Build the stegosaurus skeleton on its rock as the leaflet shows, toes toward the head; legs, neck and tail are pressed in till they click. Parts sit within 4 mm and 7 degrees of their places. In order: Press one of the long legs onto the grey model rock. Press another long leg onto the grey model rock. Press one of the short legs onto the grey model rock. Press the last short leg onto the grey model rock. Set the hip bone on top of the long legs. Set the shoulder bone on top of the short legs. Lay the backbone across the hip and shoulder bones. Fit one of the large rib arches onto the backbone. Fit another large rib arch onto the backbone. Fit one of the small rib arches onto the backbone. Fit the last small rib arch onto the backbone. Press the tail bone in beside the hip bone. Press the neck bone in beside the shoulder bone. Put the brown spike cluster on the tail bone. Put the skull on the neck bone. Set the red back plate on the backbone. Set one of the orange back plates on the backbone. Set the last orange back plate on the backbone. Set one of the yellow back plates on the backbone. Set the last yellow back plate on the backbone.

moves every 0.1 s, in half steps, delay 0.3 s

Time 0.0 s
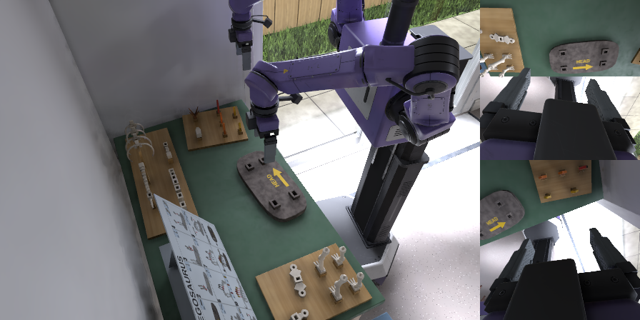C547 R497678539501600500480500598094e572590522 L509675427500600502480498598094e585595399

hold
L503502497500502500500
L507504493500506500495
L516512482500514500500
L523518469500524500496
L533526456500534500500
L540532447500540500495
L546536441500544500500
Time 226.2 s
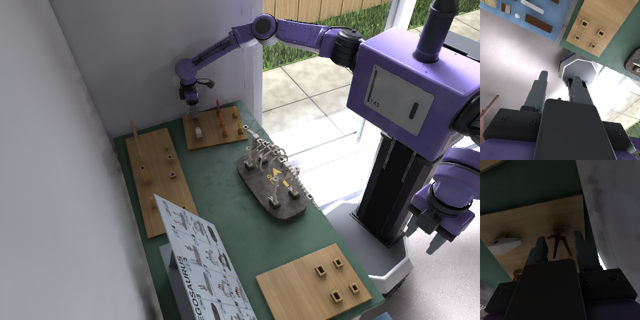C547 R442746550502600500480500598046e518655552 L586669349500600502442498581041e670625356

R500500500500500500491
hold
hold
hold
R500500500500500500477
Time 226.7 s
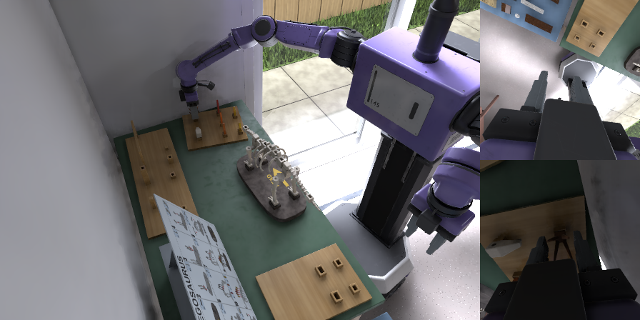C547 R442747550502600500480500598037e517656552 L586669349500600502442498581041e670625356

hold
hold
hold
R500500500500500500490
hold
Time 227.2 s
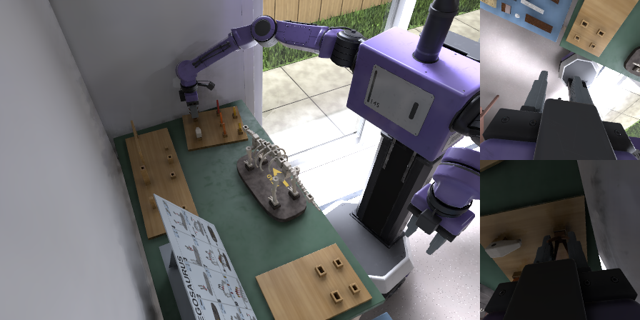C547 R442747550502600500480500598027e517656551 L586669349500600502442498581041e670625356

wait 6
R500496500
R500492500
R503484500
R503480500
R503474497
R503472494
R503462489
R504456482e515482521
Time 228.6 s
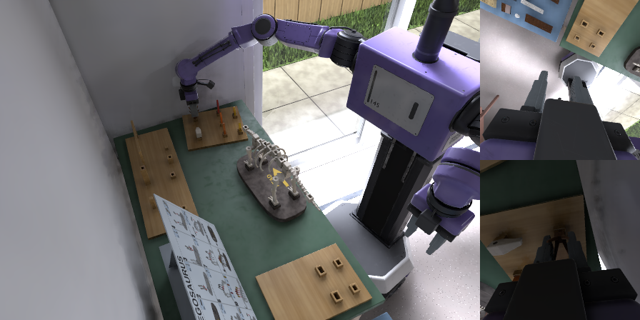C547 R442745550501600500480500598026e518654553 L586669349500600502442498581041e670625356

R507450476
R509448475
R509454477
R507462482
R506476489500500500500
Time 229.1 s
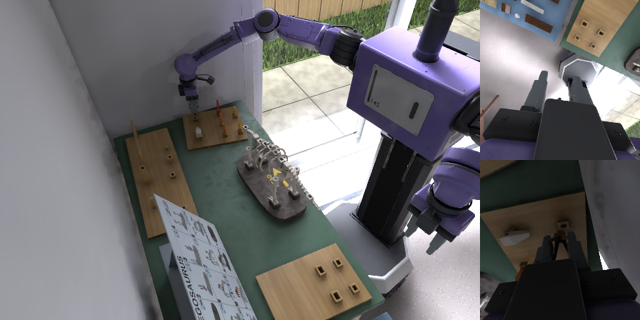C547 R443737547501600500480500598026e521650557 L586669349500600502442498581041e670625356

R503488494
hold
hold
hold
R504496490
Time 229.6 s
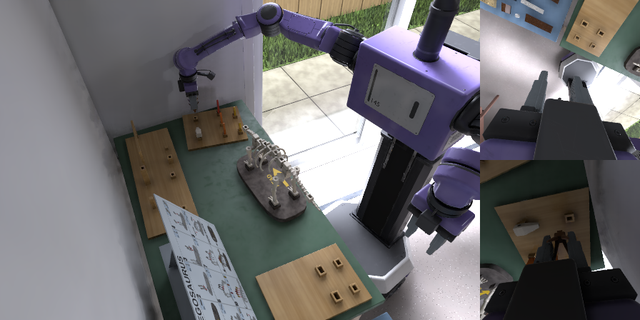C547 R444731544501600500480500598026e522649559 L586669349500600502442498581041e670625356

R510490479500498500500
R523480458
R534470438500496500500
R544462417500494500500
R550454403500492500500
R553452394
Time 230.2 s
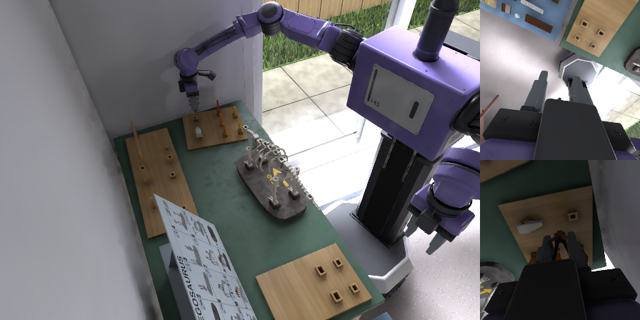C547 R446729540501600500480500598026e524647561 L586669349500600502442498581041e670625356

R556450391499494499500e506484503
R556450391499494499500
R556450391499492499500
R559450392499492499500
R560452390499492499500
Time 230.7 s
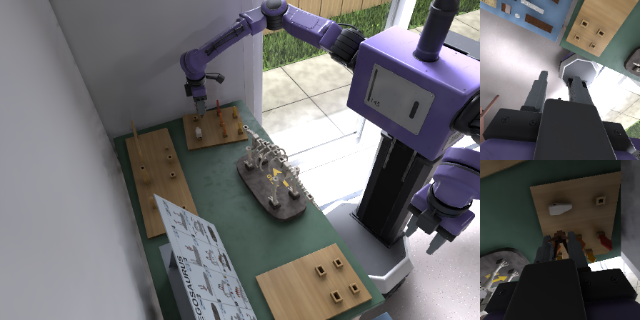C547 R456720520500600501475500597026e526644563 L586669349500600502442498581041e670625356

R560456390500492500500e489462466
R560462390
R562468389500494500500
R564474389500494497500
R566478387499492499500e483458438
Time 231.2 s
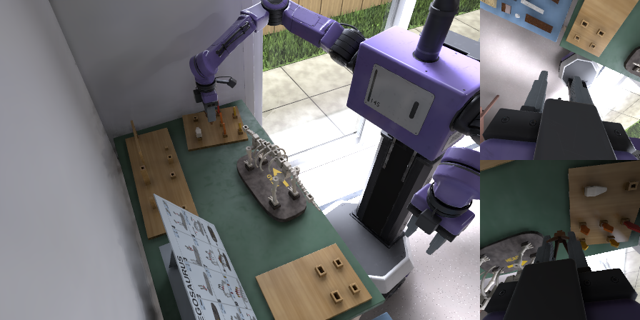C547 R468711498500600500470500595026e524637557 L586669349500600502442498581041e670625356

R567480386499492499500
R567480386e486466429
R567480386499494499500
R566482387499494499500
R566482387499492499500e492468415
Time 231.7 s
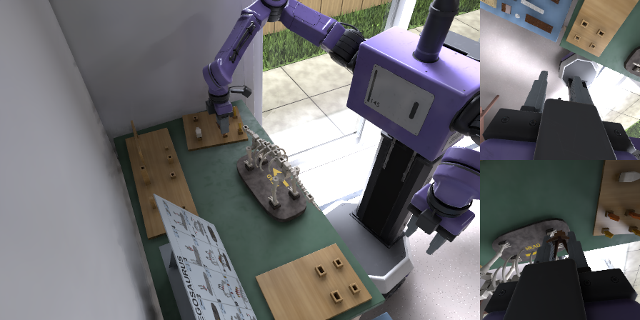C547 R479706478501600501466499594026e521629547 L586669349500600502442498581041e670625356

R566484387
R567482386497494500500
R567482386499494501500e505480408
R567482386499492501500
R569484390500492500500
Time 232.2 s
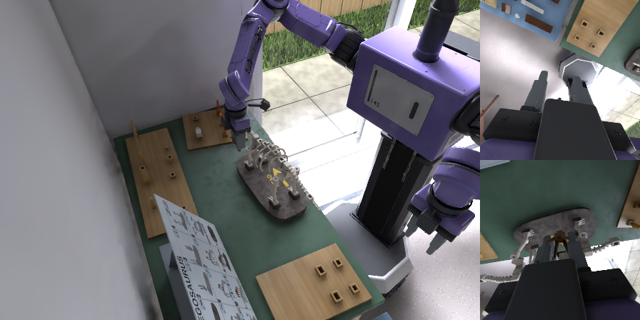C547 R494702453501600501462500592026e520621527 L586669349500600502442498581041e670625356

R569486396499494499500
R571490407499494499500e518492418
R574494418
R577496433
R578498443497496500500e522492451
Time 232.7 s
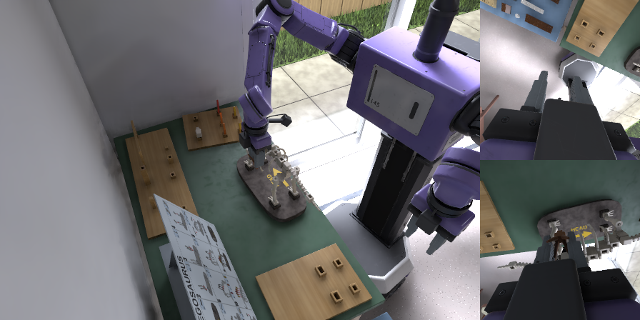C547 R507699431501600501458499591026e522617508 L586669349500600502442498581041e670625356

R580500452
R581500457500496500500
R581500457e524492456
R579500458500498500500
R574504464
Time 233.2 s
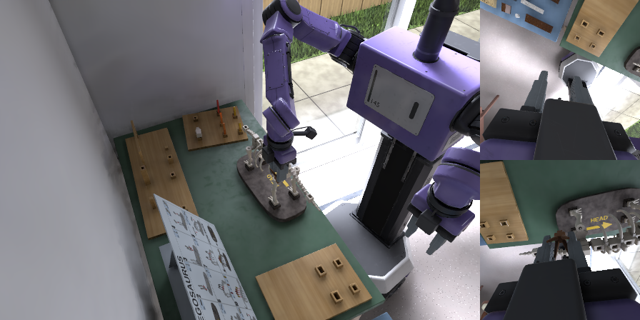C547 R523698418501600500455500589026e527616497 L586669349500600502442498581041e670625356

R564508471499498499500
R551512483
R538514493
R527516502
R518516504
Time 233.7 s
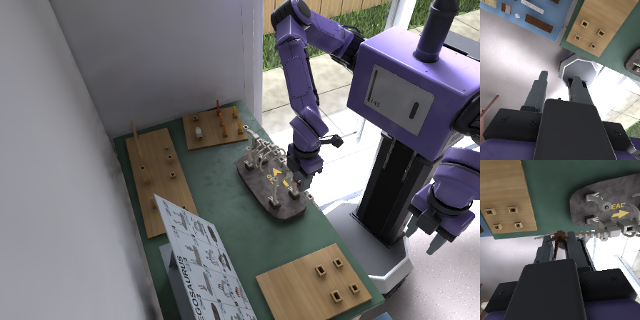C547 R537699411501600501454500589026e531614490 L586669349500600502442498581041e670625356

R513512504
R508510503
hold
hold
R501500501
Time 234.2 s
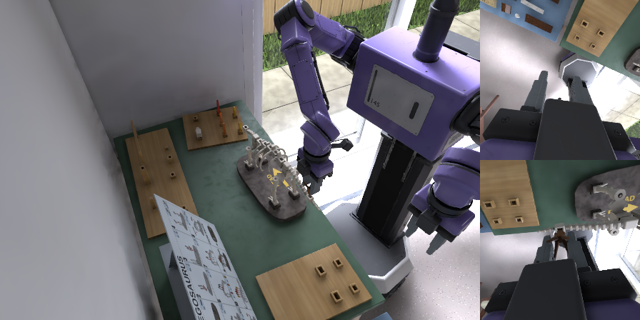C547 R543702410501600500454500589026e533614488 L586669349500600502442498581041e670625356

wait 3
R499502501
R499506501
R499510501
R500512500e494510497
R500514500
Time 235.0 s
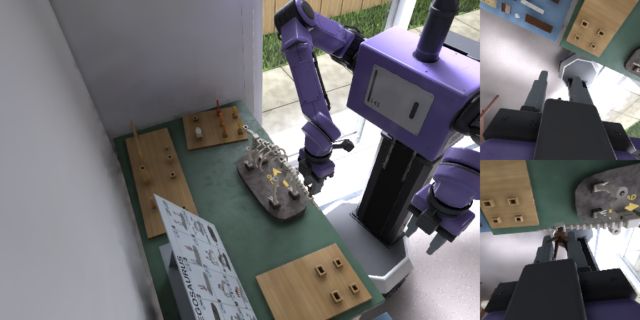C547 R543702410501600500454500589026e533614488 L586669349500600502442498581041e670625356

R500512500
R500512500
R500510500
R500512500
R500510500
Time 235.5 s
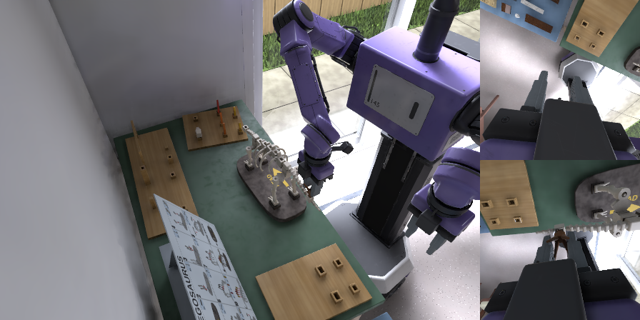C547 R543705410501600500454500589026e532615487 L586669349500600502442498581041e670625356

R500510500
hold
hold
R500502500
hold
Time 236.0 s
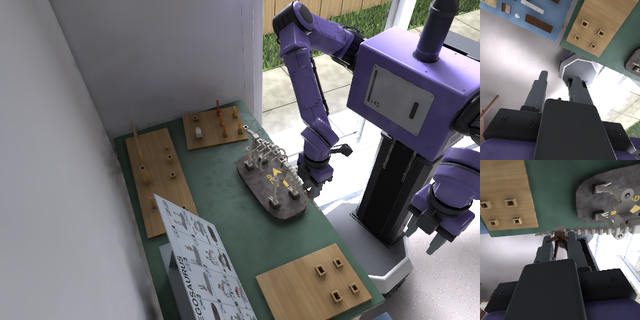C547 R543707410501600500454500589026e532616486 L586669349500600502442498581041e670625356

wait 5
R500500500500500500514
hold
R501500501500500500505
R501498501
R500492503
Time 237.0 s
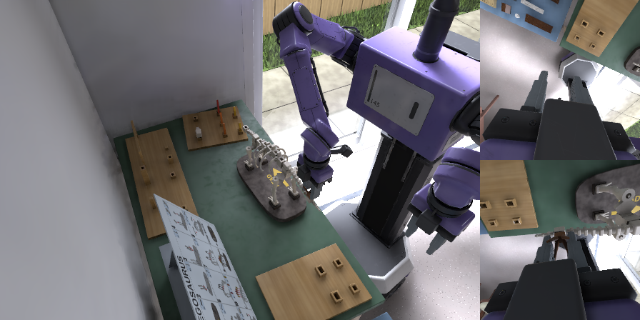C547 R543707410501600500454500589040e532617486 L586669349500600502442498581041e670625356

R499482501
R499472501
R500458500
R500450500500500500505e504484513
R500448500
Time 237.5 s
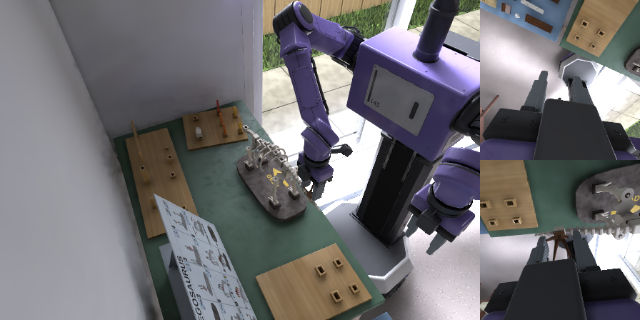C547 R543706410501600500454500589042e532615487 L586669349500600502442498581041e670625356

R500456500500500500496
R500470500
hold
hold
hold
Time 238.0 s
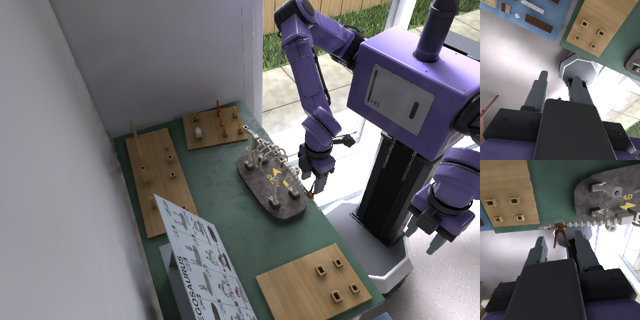C547 R543698410501600500454500589043e533613489 L586669349500600502442498581041e670625356

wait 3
R491500506500496500500
R479502513500492500500
R456502524500486500500
R435502533500480500500e466516539
R412502545500474500500
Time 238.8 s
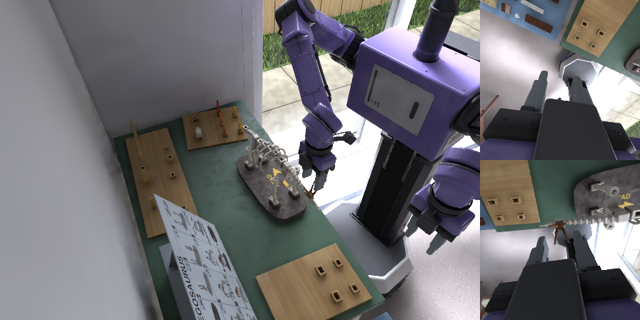C547 R543696411501600500453500588044e533612490 L586669349500600502442498581041e670625356

R396502552500470500500
R389504559500466500500e454532565
R389504561501466501500
R393506569501464501500e460536570
R399510574501464501500
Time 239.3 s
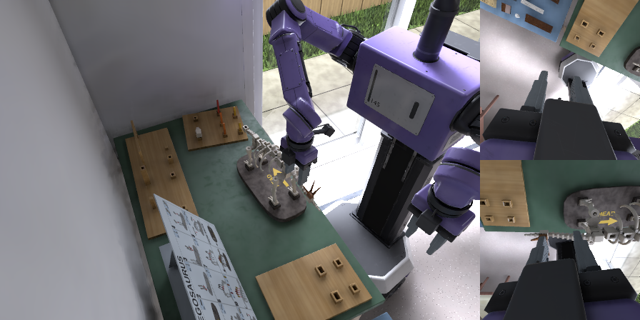C547 R530696417502600500442501581044e527615498 L586669349500600502442498581041e670625356

R409518584500464500500
R419524594500464500500e474538588
R424528603500464500500
R427528606501464501500
R429530607501464501500e488544593
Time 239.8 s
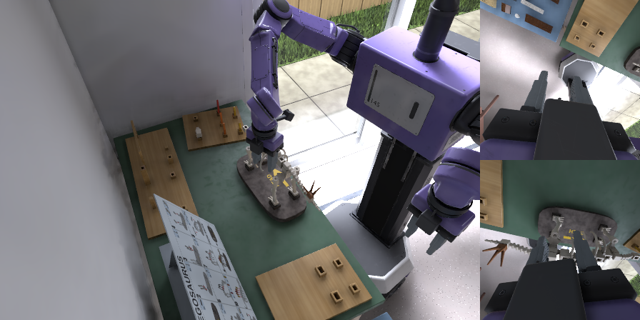C547 R509698431501600501423501564044e519622512 L586669349500600502442498581041e670625356

R431530607501464501500
R431532607500464500500
R431534607500464500500
R431534607500464500500
R431534607501464501500e511548571
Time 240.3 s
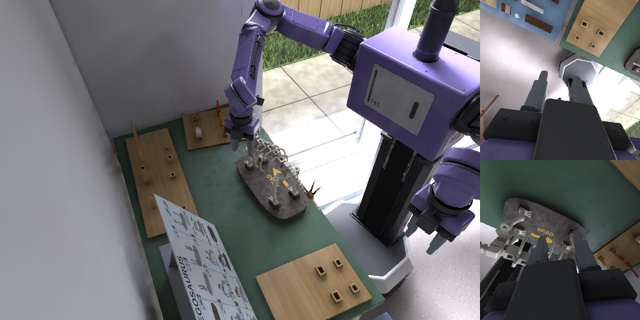C547 R493704454501600501408500540044e516632535 L586669349500600502442498581041e670625356

R431534607501464501500
R431534607501466501500
R433536606500468500500
R434538604501472499500
R436542600501474499500
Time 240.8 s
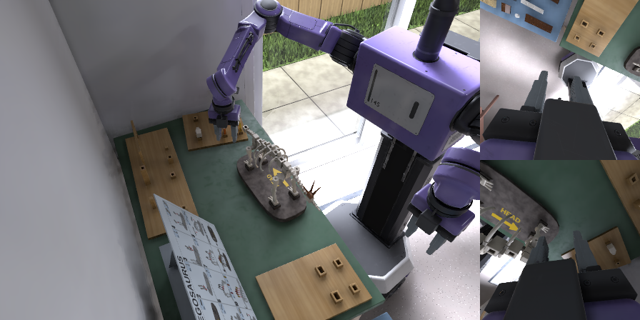C547 R480710474501600501402500518044e517639547 L586669349500600502442498581041e670625356

R437544596501478501500
R439546594501480501500
R439546594501482501500e508530520
R439546594501482501500
R439546594500482500500
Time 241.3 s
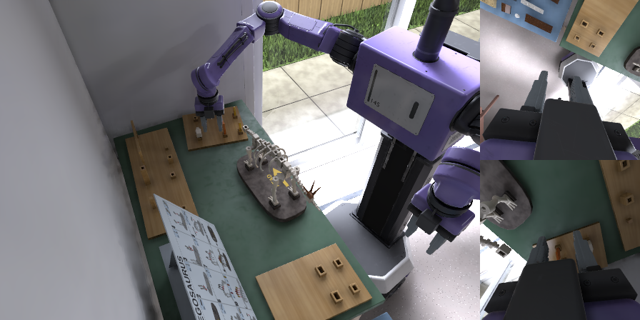C547 R465719496501600501400501497044e521647556 L586669349500600502442498581041e670625356

R443546587499484501500
R450546575500486503500
R463548556500488503500
R473548538
R486546520
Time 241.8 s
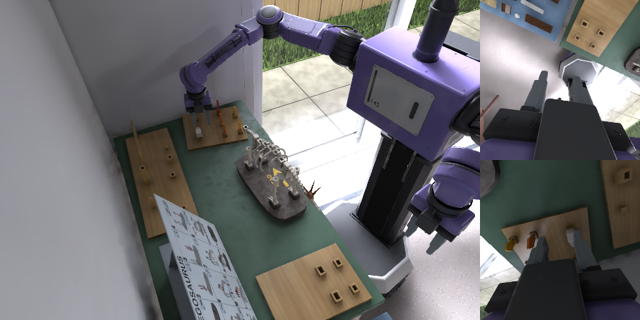C547 R453728515501600501401501485044e521651557 L586669349500600502442498581041e670625356

R493540510
R500532503
R500522500
hold
hold
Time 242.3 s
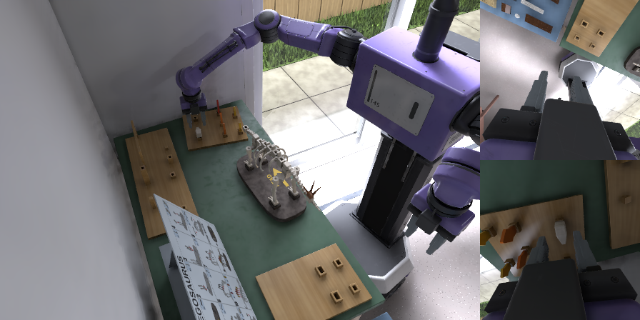C547 R449737522500600501402501480044e519654555 L586669349500600502442498581041e670625356

hold
hold
R501506501
R500514503
R501524504
R499530504
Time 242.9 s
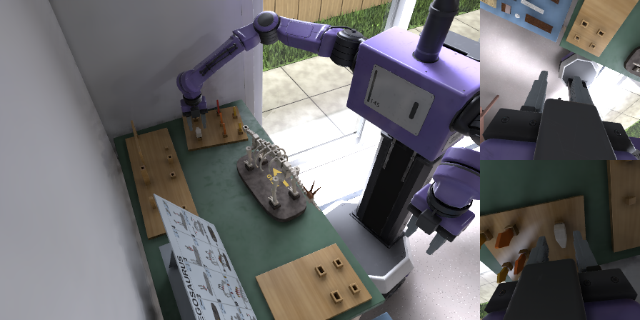C547 R449740521500600501402500480044e519654555 L586669349500600502442498581041e670625356

R499532504
R499532504
R501534501
R500532500
R500526500
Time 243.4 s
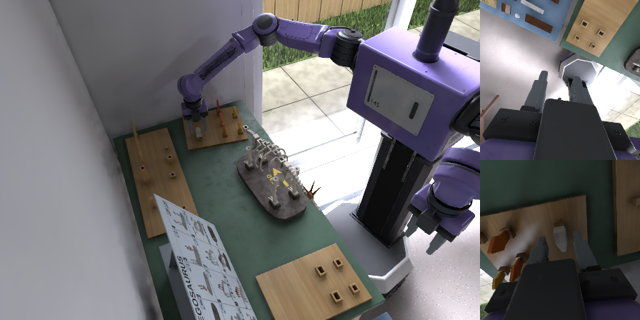C547 R449745522500600501402500480044e518655553 L586669349500600502442498581041e670625356

R500520500
hold
hold
hold
R500500500500498500490
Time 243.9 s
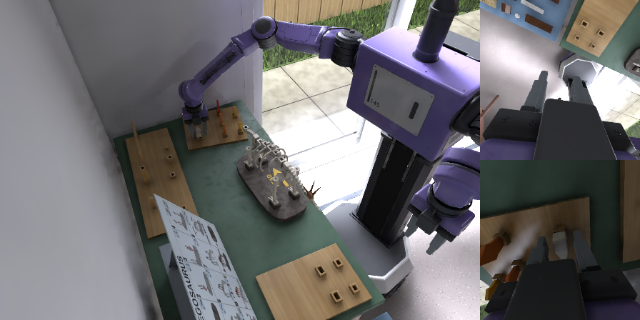C547 R449751522500600501402500480044e517657551 L586669349500600502442498581041e670625356

hold
hold
hold
R500500500500500500478
hold
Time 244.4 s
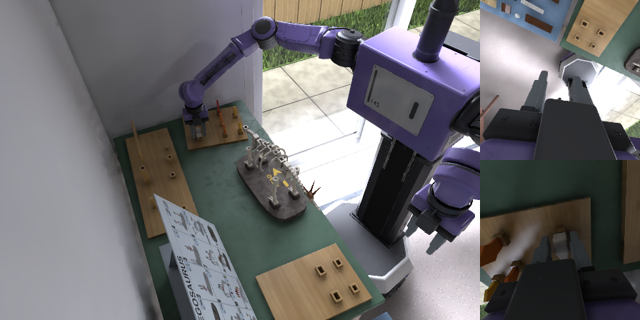C547 R449751522500600501402500480034e517657551 L586669349500600502442498581041e670625356

hold
hold
R500500500500500500490
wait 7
R500496500
R500494500
R500488500
R503482500
R506472497
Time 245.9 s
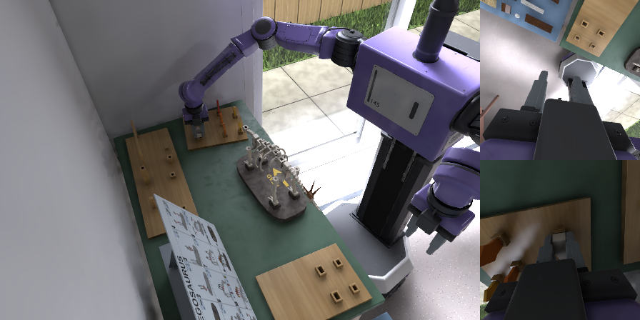C547 R449751522500600501402500480022e517657551 L586669349500600502442498581041e670625356

R510464493
R521450485500496500500
R531438478500494500500e521486538
R545426469500490500500
R554418464501488499500
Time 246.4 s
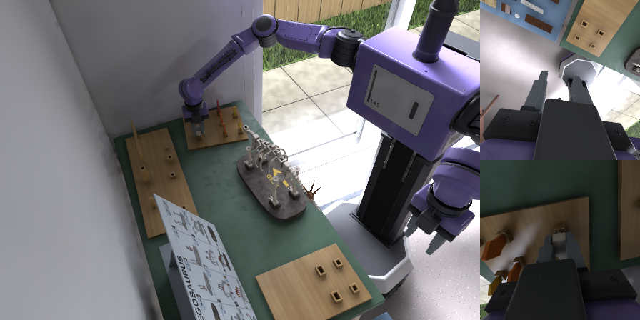C547 R449747522500600501402500480022e518655553 L586669349500600502442498581041e670625356

R558414459501486499500
R561414457500486497500
R565420455500486497500
R571428455499486499500
R577438455499486499500
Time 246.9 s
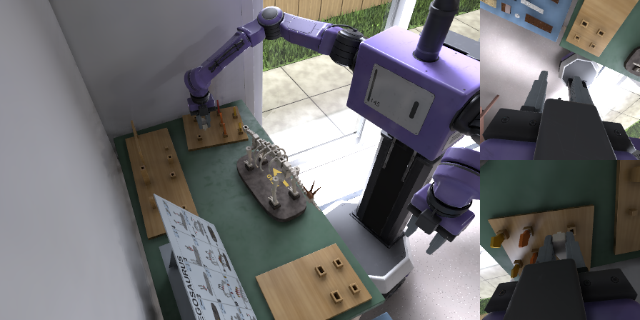C547 R458732516499600501404500473022e523652561 L586669349500600502442498581041e670625356

R582448455501486499500
R585456455501486499500
R587462457501486499500
R582464458500486497500
R579468461500486497500
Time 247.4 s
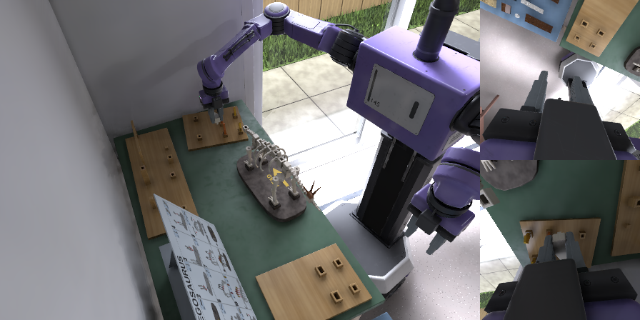C547 R472718507499600501407500464022e528652568 L586669349500600502442498581041e670625356

R571476469500488497500
R561486476
R548498486
R537506495499498499500
R527512499
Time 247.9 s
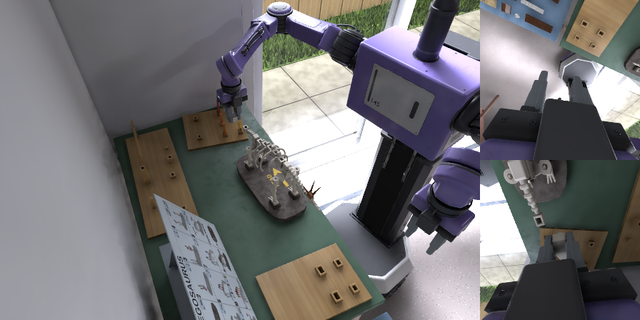C547 R489711499500600501411500455022e531653571 L586669349500600502442498581041e670625356

R523512500
R517510500
R513508502
hold
hold
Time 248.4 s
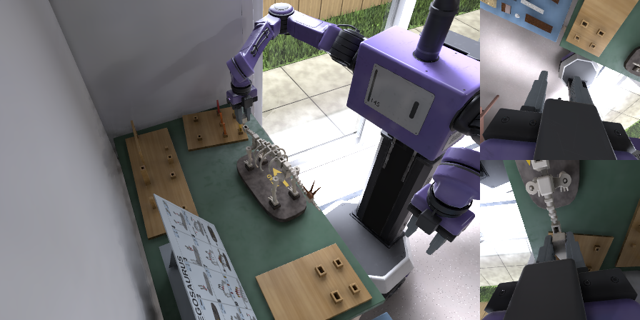C547 R495712498500600501411500454022e532654572 L586669349500600502442498581041e670625356

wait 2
R500502500
R497504500
R497508500
R497512500
R500512500
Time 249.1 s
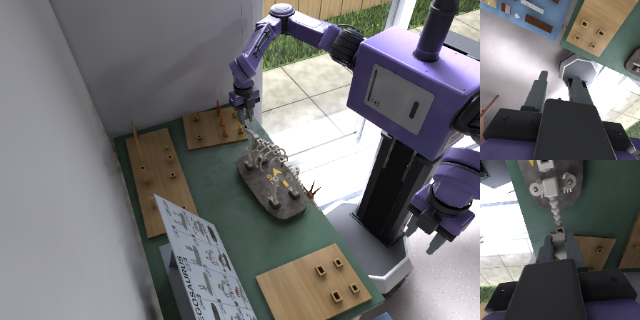C547 R497713498500600501411501454022e533655573 L586669349500600502442498581041e670625356

R500512500
R500512500
R500512500
R500512500
R500512500
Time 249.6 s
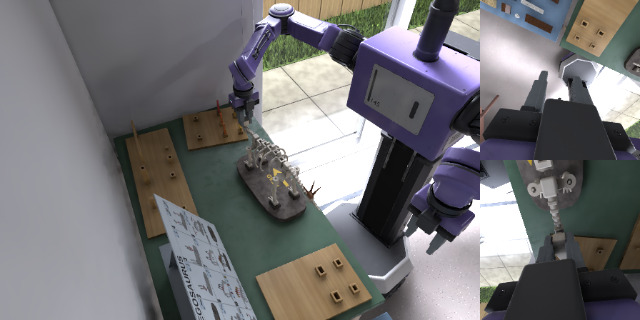C547 R497715498500600501411501454022e533655572 L586669349500600502442498581041e670625356

R500510500
hold
R500504500
hold
hold
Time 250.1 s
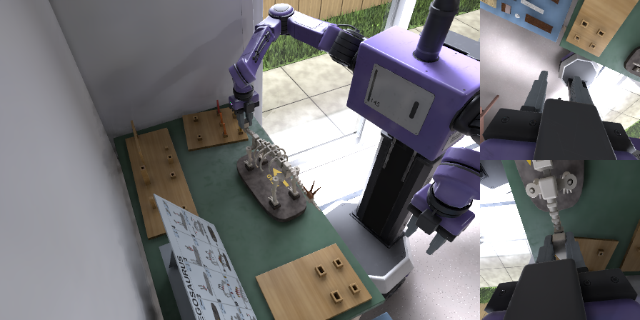C547 R497718498500600501411501454022e533655572 L586669349500600502442498581041e670625356

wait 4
R500502500500500500514
hold
R500502500500500500507
R500498500
R500494500
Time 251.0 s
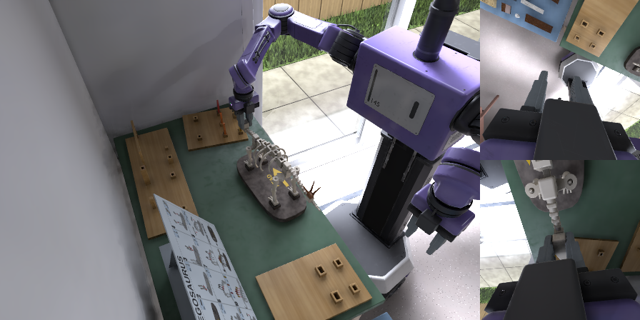C547 R497718498500600501411500454029e533655572 L586669349500600502442498581041e670625356

R500484500
R500472500
R500462500501500501505
R500454500
R500456500500498500497
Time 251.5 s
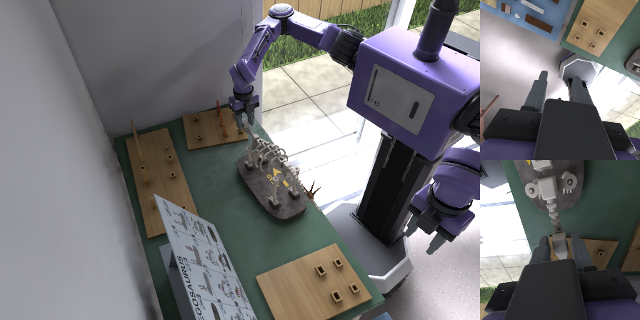C547 R497718498500600501411501454036e533655572 L586669349500600502442498581041e670625356

R500462500
R500474500
hold
R500496500
hold
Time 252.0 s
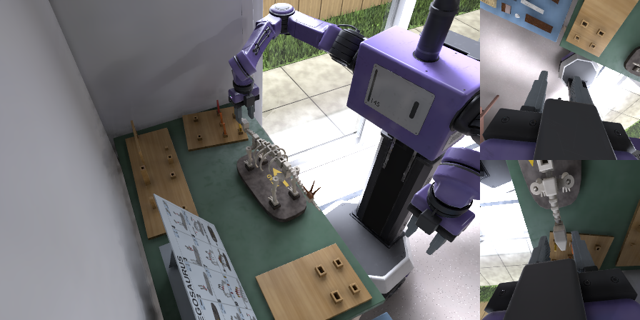C547 R497709498500600501412500453038e533654572 L586669349500600502442498581041e670625356

hold
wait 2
R494502508503502500503
R489502520504504501497
R476506541510508504500
R464510561513510507500
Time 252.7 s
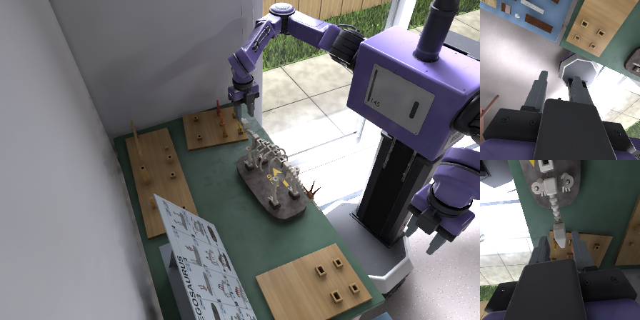C547 R496708498500600501412500453038e533654572 L586669349500600502442498581041e670625356

R451512582517512509500
R443514596517514509496
R438516603520516509500
R440518604520518509500
R444524603518516507500
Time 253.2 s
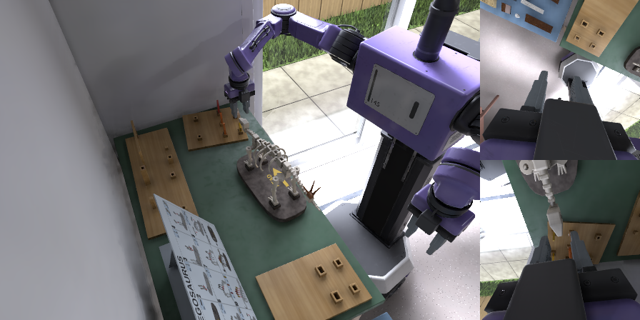C547 R490709508497600508409500459031e536657575 L586669349500600502442498581041e670625356

R450528600517514506497
R456536594514512506500
R461542592513512504500
R464548589510510504500
R467550589510510504500
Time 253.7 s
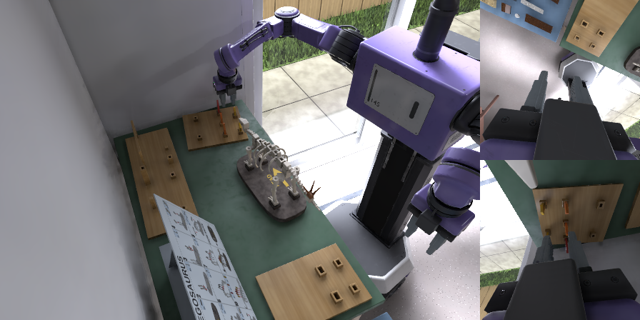C547 R479714528494598520405501469028e540661578 L586669349500600502442498581041e670625356

R467550589508510503500
R468550587508510503503
R471550579508508503500
R477550568507506501497
R483548554504504501500
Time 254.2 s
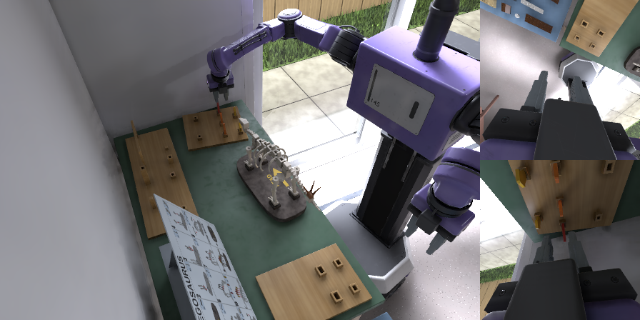C547 R472722544494596527403500475028e542664580 L586669349500600502442498581041e670625356

R488548540
R493546527
R497544517
R499540510
R500538506
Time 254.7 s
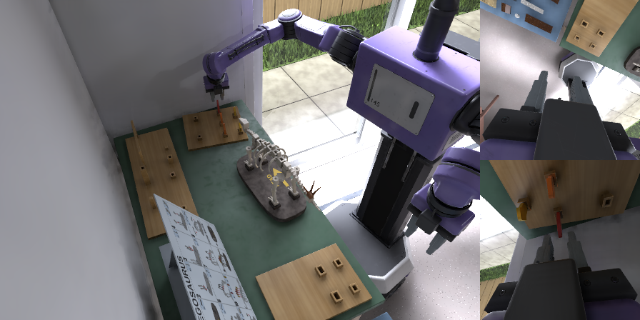C547 R468733558494595531402501480027e543664580 L586669349500600502442498581041e670625356

R500534503
R499530501
R500522500
R500514500
R500508500
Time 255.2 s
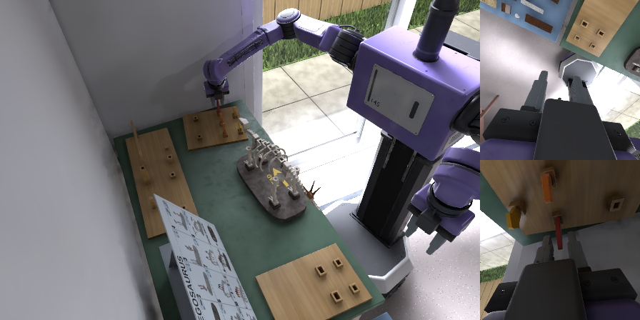C547 R467741560494595531402501480027e541663579 L586669349500600502442498581041e670625356

hold
hold
hold
R500500500500500500496
hold
